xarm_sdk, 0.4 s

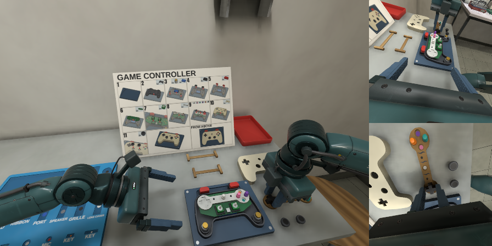R 363 -242 26, 0 0 -100, -99 -17 0, 27. L 337 29 63, 14 -85 -50, -99 -16 0, 110. Base. Head 0 36. Camera 117 0 449, 81 0 -58, 0 -100 0
right.set_servo_cartesian([363.5, -241.5, 25.8, 180.0, -0.1, -80.3])
right.set_gripper_position(206)
left.set_servo_cartesian([336.9, 28.6, 62.5, -179.9, -59.9, -80.7])
left.set_gripper_position(848)
base.move(0.0, 0.0, 0.0)
head.move(0.0, 35.5)

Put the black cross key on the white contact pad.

right.set_servo_cartesian([362.5, -241.5, 27.7, 180.0, -0.1, -80.3])
right.set_gripper_position(165)
base.move(0.1, 0.1, 0.0)
